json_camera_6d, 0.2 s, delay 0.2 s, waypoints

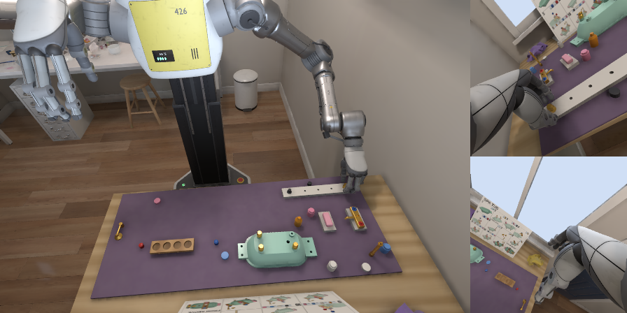R -265 -114 423, 5 69 72, 6 72 -69, 104, tips 9 -10 133, 25 112 135, 7 113 135, -11 113 131. L 411 103 901, 6 75 66, -6 -66 75, 32, tips 15 -26 134, 26 -74 136, 7 -75 136, -11 -44 71. Base. Camera 780, -5 -69 -72
{"right": {"position": [-0.265, -0.114, 0.423], "rotation": [0.997, -0.079, 0.007, 0.061, 0.718, -0.693], "gripper": 0.104, "thumb": [0.009, -0.010, 0.133], "index": [0.025, 0.112, 0.135], "middle": [0.007, 0.113, 0.135], "ring": [-0.011, 0.113, 0.131]}, "left": {"position": [0.411, 0.103, 0.901], "rotation": [-0.997, 0.081, -0.007, -0.059, -0.660, 0.749], "gripper": 0.032, "thumb": [0.015, -0.026, 0.134], "index": [0.026, -0.074, 0.136], "middle": [0.007, -0.075, 0.136], "ring": [-0.011, -0.044, 0.071]}, "base": [0.000, 0.000, 0.000]}

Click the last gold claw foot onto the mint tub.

{"right": {"position": [-0.265, -0.114, 0.423], "rotation": [0.997, -0.079, 0.006, 0.061, 0.717, -0.694], "gripper": 0.104, "thumb": [0.009, -0.010, 0.133], "index": [0.025, 0.112, 0.135], "middle": [0.007, 0.113, 0.135], "ring": [-0.011, 0.113, 0.131]}, "left": {"position": [0.412, 0.103, 0.900], "rotation": [-0.997, 0.078, -0.002, -0.053, -0.658, 0.751], "gripper": 0.020, "thumb": [0.016, -0.033, 0.134], "index": [0.026, -0.067, 0.136], "middle": [0.007, -0.068, 0.136], "ring": [-0.011, -0.044, 0.071]}, "base": [0.000, 0.000, 0.000]}
